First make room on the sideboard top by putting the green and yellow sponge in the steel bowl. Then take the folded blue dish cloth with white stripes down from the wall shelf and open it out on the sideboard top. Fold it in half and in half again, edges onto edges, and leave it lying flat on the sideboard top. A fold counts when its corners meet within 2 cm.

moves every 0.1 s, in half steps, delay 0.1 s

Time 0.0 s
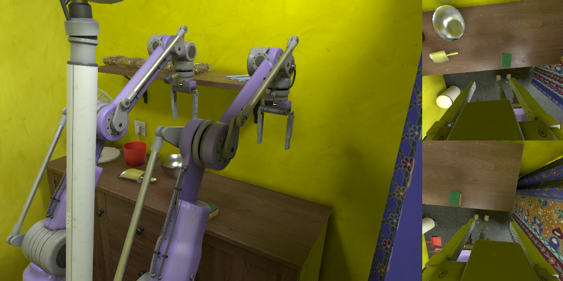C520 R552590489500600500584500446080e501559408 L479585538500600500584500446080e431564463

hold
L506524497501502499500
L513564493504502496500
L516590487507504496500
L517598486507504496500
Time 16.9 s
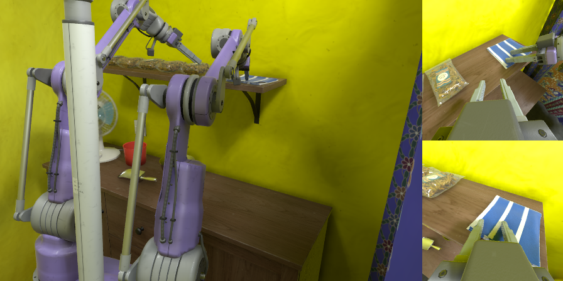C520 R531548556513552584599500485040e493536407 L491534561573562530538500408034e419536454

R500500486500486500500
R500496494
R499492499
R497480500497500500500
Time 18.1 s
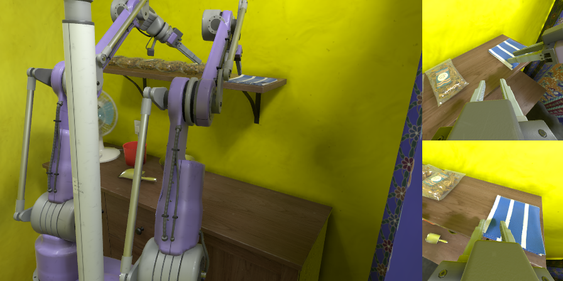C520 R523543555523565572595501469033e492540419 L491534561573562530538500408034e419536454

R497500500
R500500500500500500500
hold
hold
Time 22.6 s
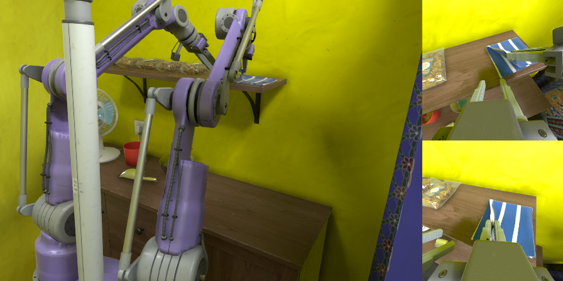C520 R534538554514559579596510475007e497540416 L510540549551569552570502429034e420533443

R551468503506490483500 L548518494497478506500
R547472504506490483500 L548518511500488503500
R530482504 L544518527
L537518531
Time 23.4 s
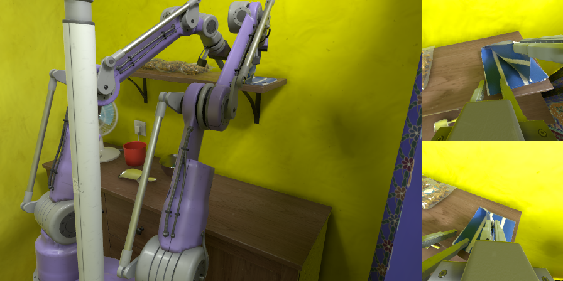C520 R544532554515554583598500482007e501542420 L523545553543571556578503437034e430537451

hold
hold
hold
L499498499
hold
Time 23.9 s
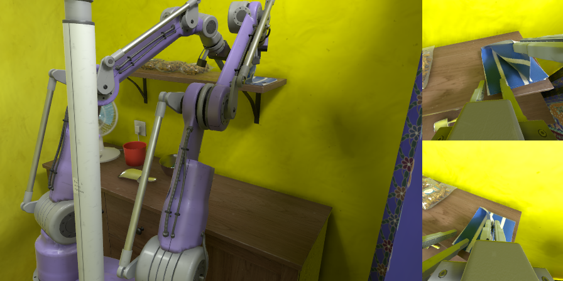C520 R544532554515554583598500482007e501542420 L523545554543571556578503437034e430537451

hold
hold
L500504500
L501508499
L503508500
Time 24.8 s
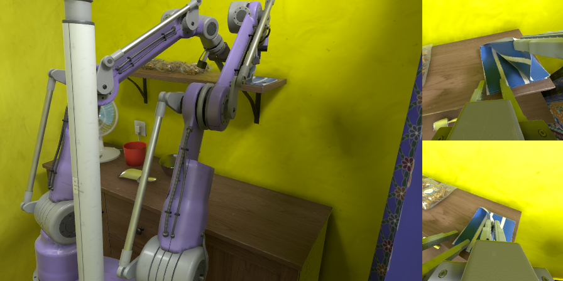C520 R544532554515554583598500482007e501542420 L523547554542571556578503437034e429536451

L500506500
L500508500
L500500500
hold
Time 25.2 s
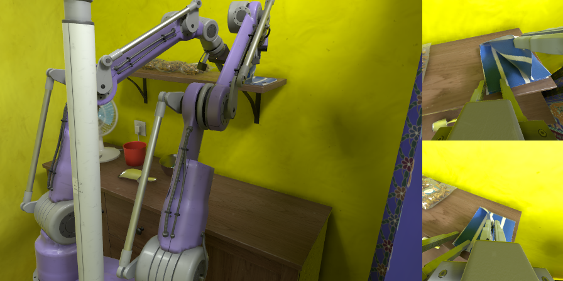C520 R544532554515554583598500482007e501542420 L523548553543571556578503437034e429536450

hold
hold
hold
hold
L504502499503500503490
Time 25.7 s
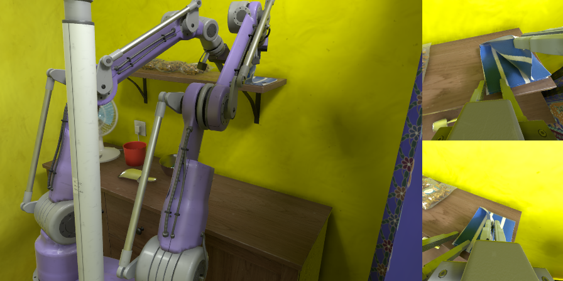C520 R544532554515554583598500482007e501542420 L523548553543571556578503437034e429536450

L507502496504500504500
L506502494
hold
hold
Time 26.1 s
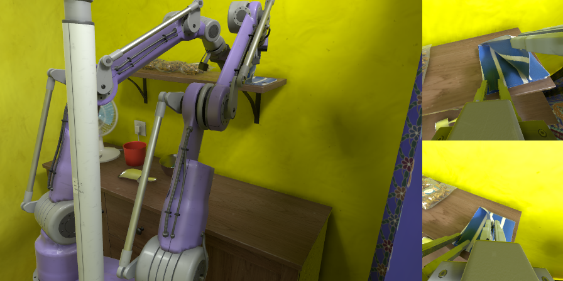C520 R544532554515554583598500482007e501542420 L524548553541571557578506437024e429536450

L503502500504500507495
L506500497510500513490
L508502494510500513491
L508502494507500510493
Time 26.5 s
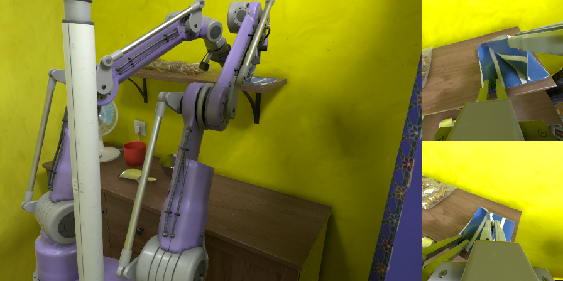C520 R544532554515554583598500482007e501542420 L525548552537570560577513438009e430536450

L508502494503500506495
L508502494
hold
L504498499
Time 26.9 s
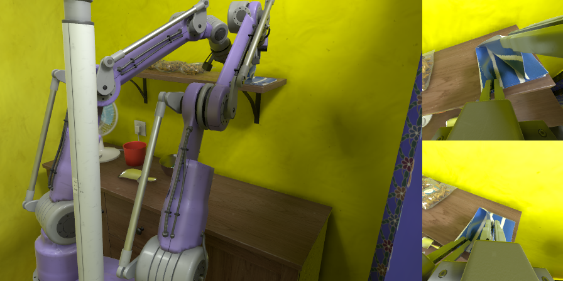C520 R544532554515554583598500482007e501542420 L526548551535570562577517438007e431537450

L501490499500500500500
L500482497
L497478497
L497480497
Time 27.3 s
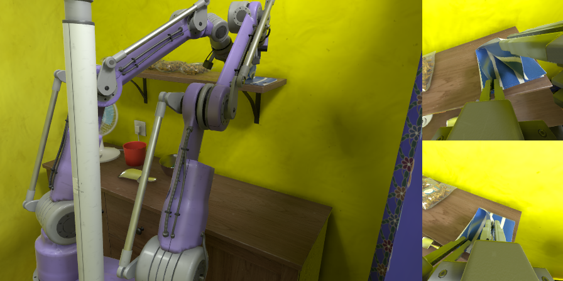C520 R544532554515554583598500482007e501542420 L526545550535570562577517438007e433537451

L499488499
hold
hold
R493476487500498500500 L499466501503508486500
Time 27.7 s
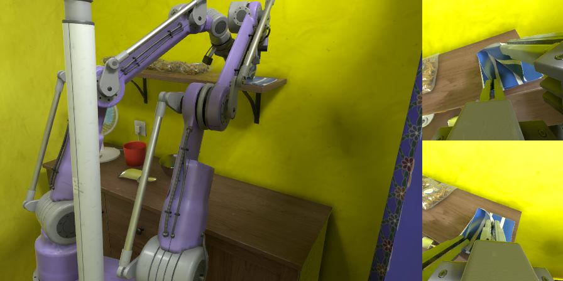C520 R544532554515554583598500482007e501542420 L526543550535570562577517438007e433538451

R487452473501496499500 L499432501506514475500
R483444469 L493420499506516469500
R483444469503498500500 L493422496507518467500
R479440462508498500500 L490418490511516472500
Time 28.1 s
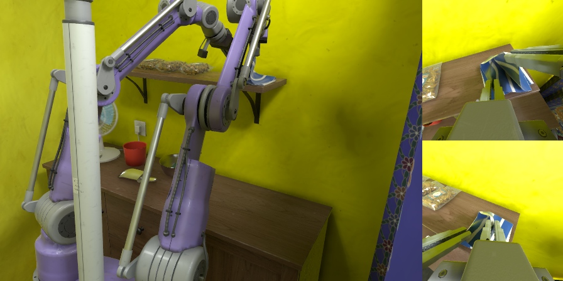C520 R541522549514554583599500484007e504547428 L525529550553560560572505431003e428536450

R476434456514500497500 L484412479513514476500
R469426444521504496500 L476404459514514477500
R462424437524506496500 L470406453515514479500
R457430432524504496500 L467414445517512480500
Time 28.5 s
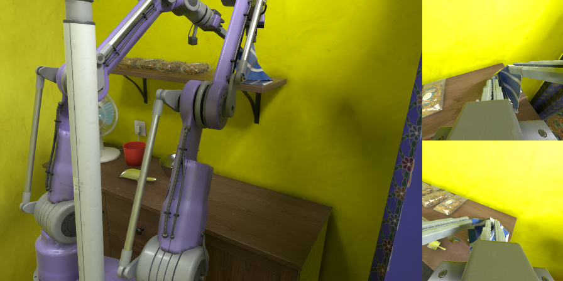C520 R535507538516543589598500483007e495536408 L521509544569543558564500423003e422534445

R459438431524504496500 L464426439515510482500
R456452422517504497500 L462444428511508486500
R452466415511502497500 L456462420507504490500
R449476413508500497500 L453474414506500491500
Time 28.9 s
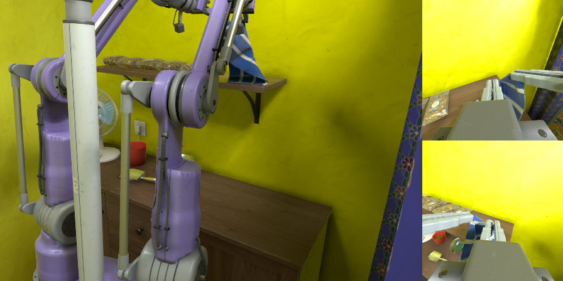C520 R526495522520529594598500480007e487531385 L513495530577529557559500419003e410531432

R450486414507500499500 L452484413504500493500
R457506424 L457506424501500499500
R470530442496500501500 L467532445497500503500
R490566476487500504500 L487568479493500510500
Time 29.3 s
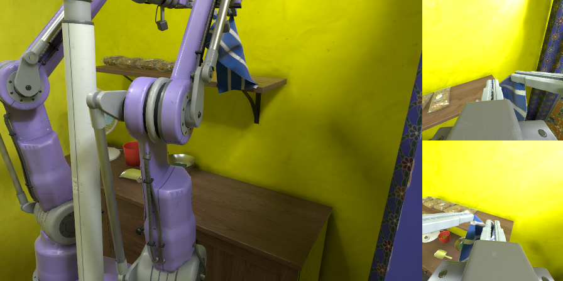C520 R516494504520525595598500480007e482533365 L503494512578525558560500420003e396533418

R509596506479502504500 L503596508486498517500
R518608518476502504500 L509608523483498520500
R518608518475502506500 L509608525486498520500
R514608514476502507500 L506606520486498520500
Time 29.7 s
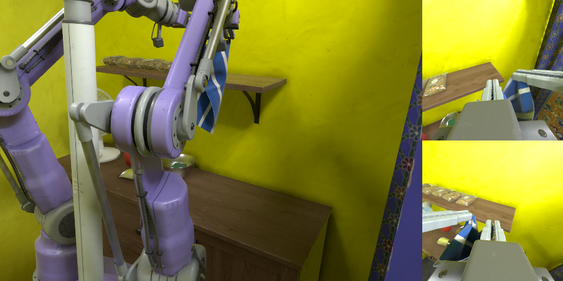C520 R517515504520539590598500478007e481534362 L503515513573539556560500420003e393534416

R514606511476502507500 L504606518486498520500
R516606513476502504500 L506606520485498521500
R516598513476502504500 L506600520486498520500
R509560508 L504560513492498511500
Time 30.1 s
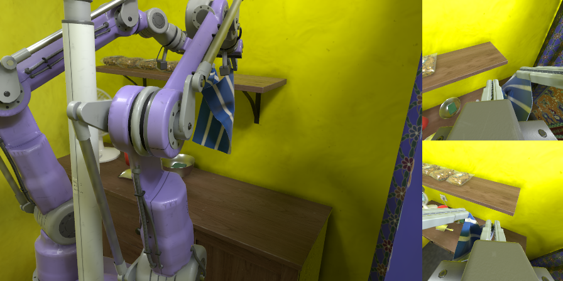C520 R520538507519555581597500477007e481533363 L504538517566555552562500421003e395534417

R503520503 L500520503
L497500497499500501500
R499498499497500500500
hold
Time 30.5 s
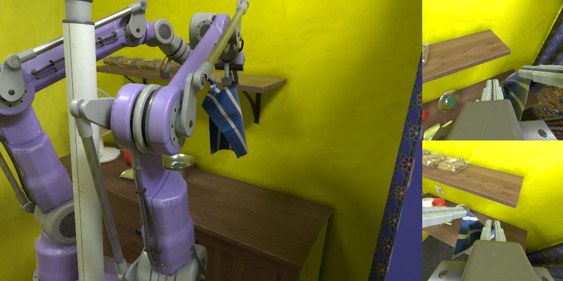C520 R521543507519558579597500477007e481533364 L504543518563559551562500422003e395534417

hold
hold
hold
R499498496
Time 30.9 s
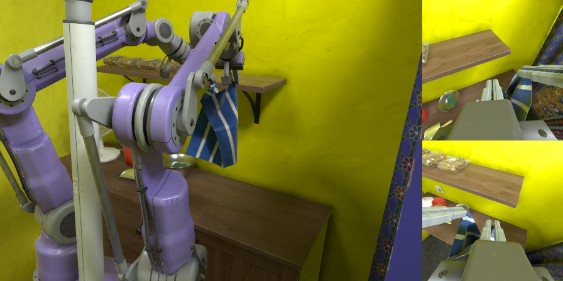C520 R521543508519559578597500476007e481533364 L504543519563559550562500422003e395534417

R499498496 L501500499
hold
hold
hold
